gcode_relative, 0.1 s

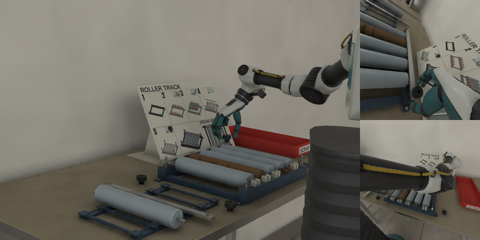R 436 -611 93, 0 0 -100, 85 53 0, 48, tips 15 15 124, 24 78 125, 6 78 125, -10 40 65, -21 39 59. Base. Camera 188 1366 532, 21 -96 -19, -97 -22 5

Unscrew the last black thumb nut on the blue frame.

G91 G1 X-0.6 Y0.2 Z0.1 A0.0 B0.2 C-7.0 S47.5
